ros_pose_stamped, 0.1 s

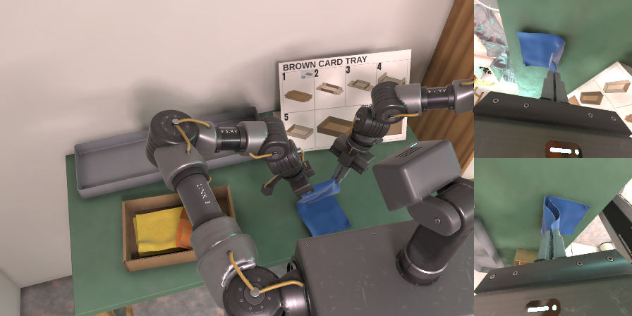R 493 -72 121, -13 34 -93, -81 -58 -10, 4. L 471 26 132, 11 -40 -91, 99 13 6, 2. Base. Camera -204 322 1203, 60 -9 -79, -18 -98 -2
right_pose: {position: {x: 0.4931, y: -0.0718, z: 0.1209}, orientation: {x: -0.877, y: 0.444, z: 0.136, w: 0.124}}
right_gripper: {position: 0.0039}
left_pose: {position: {x: 0.4708, y: 0.0260, z: 0.1316}, orientation: {x: 0.649, y: 0.730, z: -0.118, w: 0.179}}
left_gripper: {position: 0.0019}
base: {forward: 0.0000, left: 0.0000, turn_left: 0.000}

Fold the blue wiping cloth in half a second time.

right_pose: {position: {x: 0.4849, y: -0.0759, z: 0.1130}, orientation: {x: -0.869, y: 0.471, z: 0.101, w: 0.113}}
right_gripper: {position: 0.0055}
left_pose: {position: {x: 0.4605, y: 0.0255, z: 0.1215}, orientation: {x: 0.655, y: 0.726, z: -0.107, w: 0.182}}
left_gripper: {position: 0.0002}
